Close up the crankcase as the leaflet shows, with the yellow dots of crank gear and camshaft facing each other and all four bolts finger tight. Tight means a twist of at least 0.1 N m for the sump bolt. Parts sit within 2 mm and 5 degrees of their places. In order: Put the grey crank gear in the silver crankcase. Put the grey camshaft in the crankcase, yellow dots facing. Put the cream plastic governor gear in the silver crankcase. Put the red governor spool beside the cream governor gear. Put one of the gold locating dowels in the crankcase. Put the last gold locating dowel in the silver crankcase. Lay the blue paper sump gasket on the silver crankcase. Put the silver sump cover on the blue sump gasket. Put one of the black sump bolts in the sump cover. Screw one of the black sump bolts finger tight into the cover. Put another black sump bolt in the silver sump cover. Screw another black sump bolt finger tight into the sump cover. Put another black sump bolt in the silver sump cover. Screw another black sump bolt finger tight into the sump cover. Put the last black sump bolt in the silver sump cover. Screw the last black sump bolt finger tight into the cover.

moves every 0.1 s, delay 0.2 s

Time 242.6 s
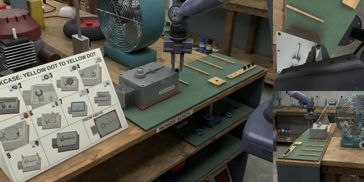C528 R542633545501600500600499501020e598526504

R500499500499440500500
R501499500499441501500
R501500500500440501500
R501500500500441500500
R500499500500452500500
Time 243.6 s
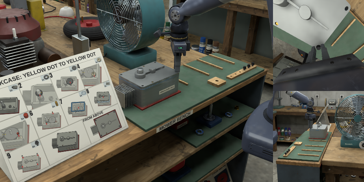C528 R542633545500600500500500600020e598526504

R501500500500500500495
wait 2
R501499500500500500495
hold
R501499500500500500496
hold
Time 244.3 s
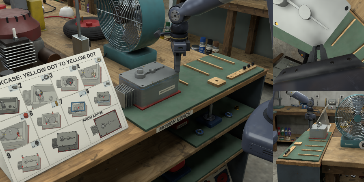C528 R542634545501600500499500600012e598526504

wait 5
R501499500500508500500
R501499500500523500500
R501499500500535500500
R501499500500539500500
R501499500501539500500
R501499500501540500500
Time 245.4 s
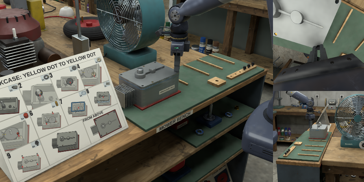C528 R542634545501600500537500593012e598526504

R501499500500540500500
R501499500500539500500
R501499500501539500500
R501499500501540500500
R501499500501540500500
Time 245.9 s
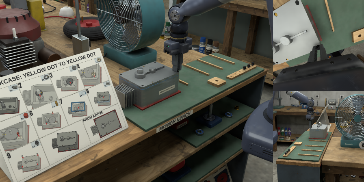C528 R542634545501600500590499544012e598526504

R501499500500539501500
R501499500500540501500
R501499500501540500500
R501499500501540500500
R501499500500539500500
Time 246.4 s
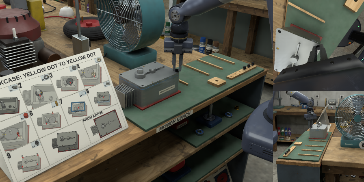C528 R542634545501600500595499470012e598526504

R501499500500539500500
R501499500501540500500
R501499500501540500500
R501499500500540500500
R501499500500539500500
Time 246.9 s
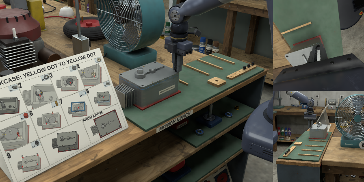C528 R542634545502600500550500413012e598526504

R501499500501532500500
R501499500501516500500
hold
hold
R501499500500500500515
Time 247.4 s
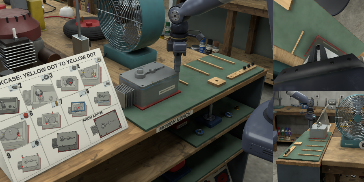C528 R542634545502600500501500400012e598526504

R501499500500500500508
hold
hold
hold
hold
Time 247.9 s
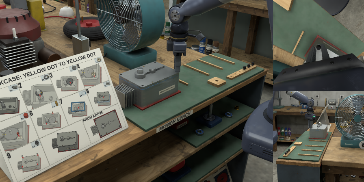C528 R542634545502600500501500400020e598526504

hold
R501500500500489500500
R501500500500465500500
R500500500499447500500
R500499500499441500500
R501499500499440500500
R501499499499441500500
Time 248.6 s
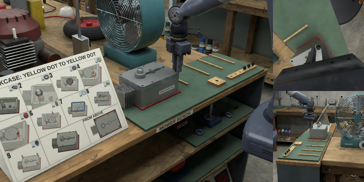C528 R542634545502600500564499423020e597526504

R501500499499441500500
R501500500500440501500
R501500501500441501500
R501499500499441500500
R500499500499440499500
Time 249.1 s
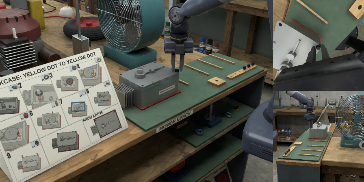C528 R542634545500600501597500523020e598526504

R500499500500441500500
R501500500500440500500
R501500500499440500500
R501499500499451500500
R501499500500475500500
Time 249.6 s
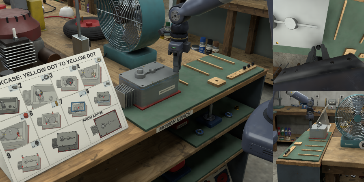C528 R542634545500600500522500598020e598526504

R501499500500493500500
hold
R501500500
hold
hold
hold
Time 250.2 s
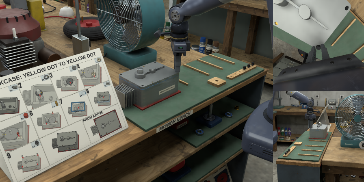C528 R542634545501600500499500600020e598526504

R500499500500500500495
hold
R501500500500500500495
hold
R501500500500500500496
hold
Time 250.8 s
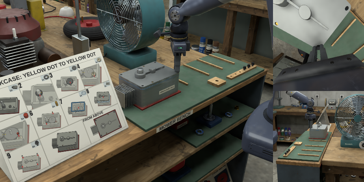C528 R542634545501600500499500600013e598526504

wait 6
R501500500500508500500
R501500500500523500500
R501500500501535500500
R501499500501539500500
R501499500500539500500
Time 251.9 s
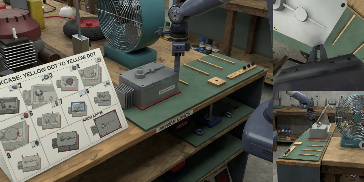C528 R542634545501600500522500598012e598526504

R501499500500540500500
R501499500501540500500
R501499500501539500500
R501499500500539500500
R501499500500539501500
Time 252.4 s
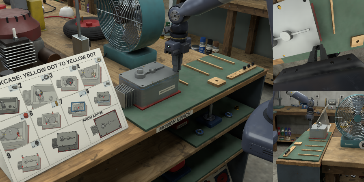C528 R542634545501600501583499556012e598526504

R501499500501540500500
R501499500501540500500
R501499500500539500500
R501499500500539500500
R501499500501540500500
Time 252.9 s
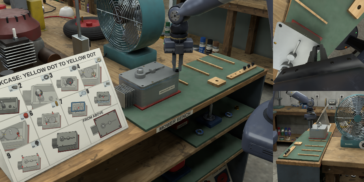C528 R542634545501600501599499485012e598526504

R501499500501540500500
R501499500501540500500
R501499500501540501500
R501499500501539501500
R501499500500539500500
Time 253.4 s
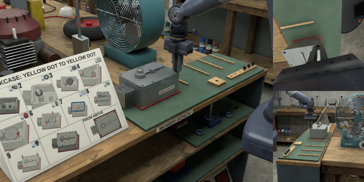C528 R542634545502600500562499422012e598526504

R501499500500540500500
R501499500500532500500
R501499500500516500500
hold
hold
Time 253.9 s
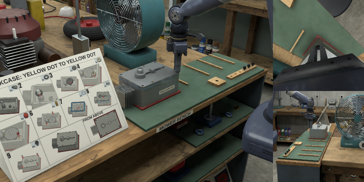C528 R542634545502600500502500400012e598526505

R501499500500500500514
R501499500500500500508
hold
hold
hold
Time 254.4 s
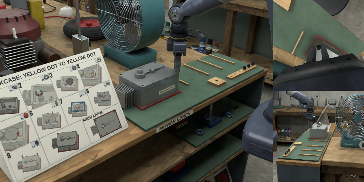C528 R543634545502600500500500400020e598526505

R501500500500489500500
R501500500500465500500
R500500499499447500500
R500499499499442500500
R501499500499441500500
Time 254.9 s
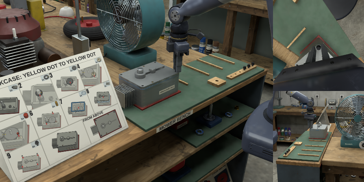C528 R542634545502600500545499411020e597526504

R501500500499440500500
R501500500500440500500
R501500500500440500500
R501499500499441500500
R501499501499440500500
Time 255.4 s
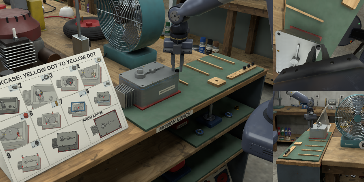C528 R542634545502600501600498501020e597526504

R500499501499441500500
R500499500499440500500
R501500500499440500500
R501500500500440500500
R501500500500452500500
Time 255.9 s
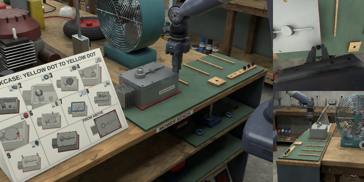C528 R542634545501600500542499591020e598526504

R501499499500476500500
hold
R501499500
hold
hold
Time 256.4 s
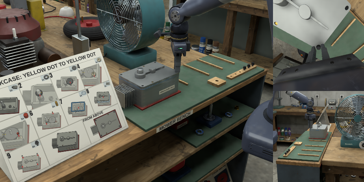C528 R542634545501600501500499600020e598526504

R501500500500500500495
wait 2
R500499500500500500495
hold
R500499500500500501496
hold
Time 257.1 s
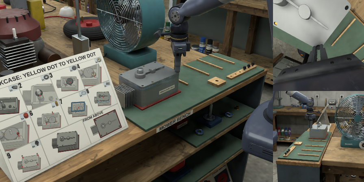C528 R542634545501600501500499600013e598526504

hold
hold
R501499500500500500500
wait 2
R501499500500507500500
R501499500500523500500
R501499500500535500500
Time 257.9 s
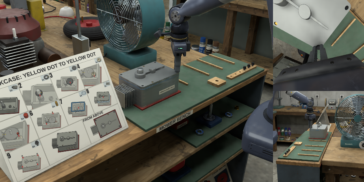C528 R542634545500600500504500600012e598526504

R501499500500540500500
R501499500501539500500
R501499500501539500500
R501499500500540500500
R501499500500540500500
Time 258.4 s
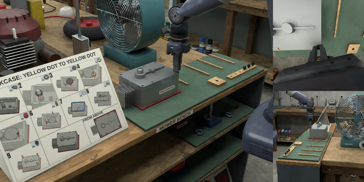C528 R542634545501600501568499573012e598526504

R501499500501539500500
R500499500501539500500
R501499500500539500500
R501499500500540500500
R501499500501540500500
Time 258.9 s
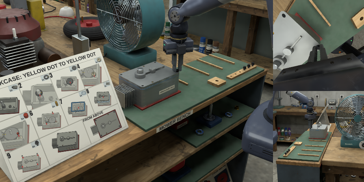C528 R542634545502600500600498508012e597526504

R501499500501540500500
R501499500501539500500
R501499500500540500500
R501499500500540500500
R501499500501539500500
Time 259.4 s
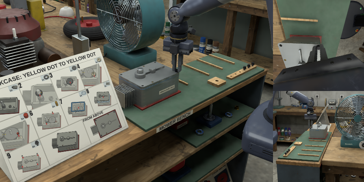C528 R542634545502600500578498438012e597526505

R501499500501539500500
R501499500501539500500
R501499500501540500500
R501499500500533500500
R501499500500516501500
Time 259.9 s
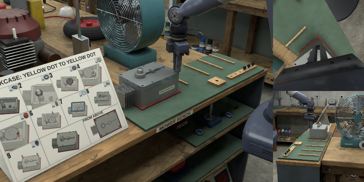C528 R542634545502600500515499401012e597526505

hold
hold
R501499500500500500514
R501499500500500500508
hold
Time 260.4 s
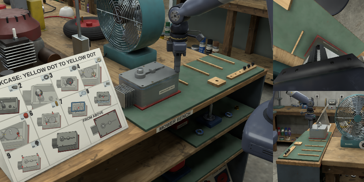C528 R542634545501600500501500400014e598526505

hold
hold
R501500500500489500500
R501500500500465500500
R501500499499447500500
R501499499499442500500
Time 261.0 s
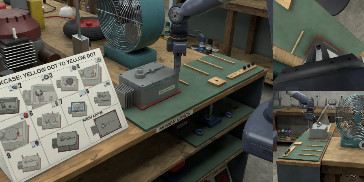C528 R542634545501600500514500401020e597526505

R501499500499441500500
R501499500499440500500
R500500500499440500500
R501500500500440500500
R501500501500440500500
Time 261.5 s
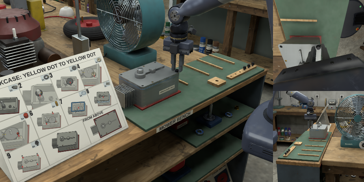C528 R542634545502600500595498468020e597526505

R501499501499440500500
R501499500499440500500
R501500500499440500500
R501500500499441500500
R501499500499441500500
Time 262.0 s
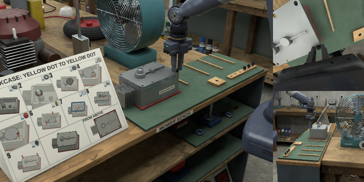C528 R542634545501600500570499572020e597526504

R501499500500452500500
R501499500500475500500
hold
hold
hold
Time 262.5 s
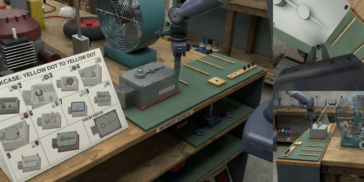C528 R542634545501600500499500600020e597526504

hold
R501500500500500500495
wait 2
R501499500500500501495
hold
R500499500500500500496
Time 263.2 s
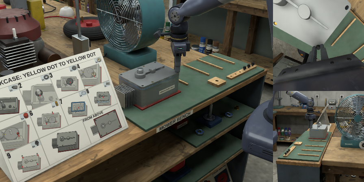C528 R542634545501600500499500600013e598526504

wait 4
R501499500
hold
hold
R501499500500507500500
R501499500500523500500
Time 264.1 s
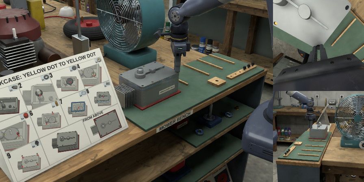C528 R542634545501600500499500600012e597526504

R501499500501535500500
R501499500501539500500
R501499500501540500500
R501499500500540500500
R501499500500539500500
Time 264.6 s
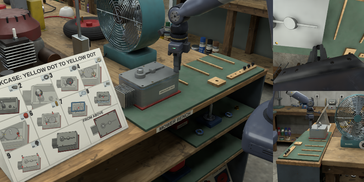C528 R542634545501600500556499583012e597526504

R501500500501540500500
R501500500501540500500
R501500500500534500500
R501499500500524500500
R501499500500517500505
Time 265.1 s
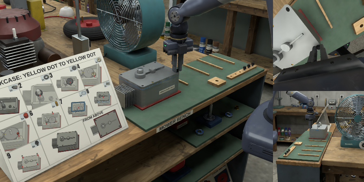C528 R542634545502600500597498526014e597526505

R501499500501514500500
R501499500500498500500
hold
hold
hold
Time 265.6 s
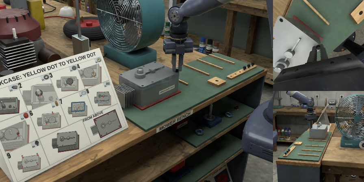C528 R542634545502600500599498515014e597526505

hold
R501499500500500500515
R501499500500500500507
hold
hold
hold
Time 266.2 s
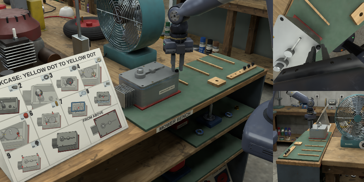C528 R542634545502600500599498515021e597526505

R501500500500491500500
R501500500500473500500
R501500500500459500500
R501499500499454500500
R501499500499463500500
R501500500500481500500
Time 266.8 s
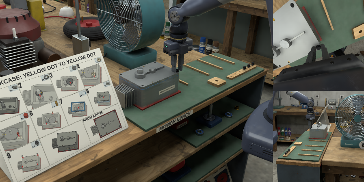C528 R542634545502600500578498563021e597526505

hold
hold
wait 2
R500499500500500500479
hold
hold
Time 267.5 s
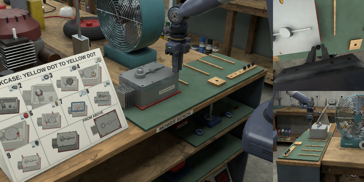C528 R542634545502600500566498575017e597526505

hold
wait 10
R501500500500502500500
R501500500500506500500
R501500500500510500500
R501500500500511500500
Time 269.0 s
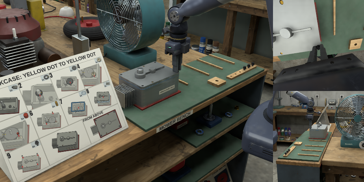C528 R542634545502600500569498572013e597526505

R501500500500511500500
R501500500500510500500
R501500500500510500500
R501500500501511500500
R501499500501511500500
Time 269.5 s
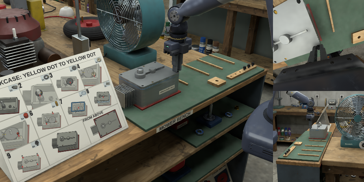C528 R542634545502600500583499556012e597526505

R501499500500511500500
R501499500500511500500
R501499500500508500500
R501499500500497500500
R501499500500494500500
